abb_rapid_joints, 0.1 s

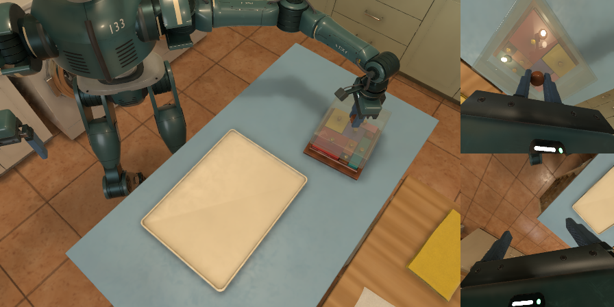R joints 107 42 -73 99 -72 115 -117, 420 -190 1129, 0 0 -100, 0 100 0, 110. L joints 75 82 -69 61 -95 94 -126, 382 664 930, 0 0 -100, -97 25 0, 25. Torso joints 353. Base. Camera 876 150 1737, -50 14 -86, 25 97 1
T_ROB_R: MoveAbsJ [107.0,41.8,-73.2,98.9,-71.5,115.0,-116.8], vmax, fine, tool0;
T_ROB_R: g_MoveTo 110.0;
T_ROB_L: MoveAbsJ [74.9,81.9,-69.1,60.6,-95.1,94.2,-126.2], vmax, fine, tool0;
T_ROB_L: g_MoveTo 24.8;
Set_torso [352.5];
Set_base [0.0,0.0,0.0];

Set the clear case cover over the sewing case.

T_ROB_R: MoveAbsJ [107.0,41.9,-73.2,99.0,-71.5,115.0,-116.8], vmax, fine, tool0;
T_ROB_L: MoveAbsJ [74.6,82.1,-69.2,61.0,-94.9,93.9,-126.0], vmax, fine, tool0;
T_ROB_L: g_MoveTo 0.9;
Set_base [-0.1,-0.2,0.0];
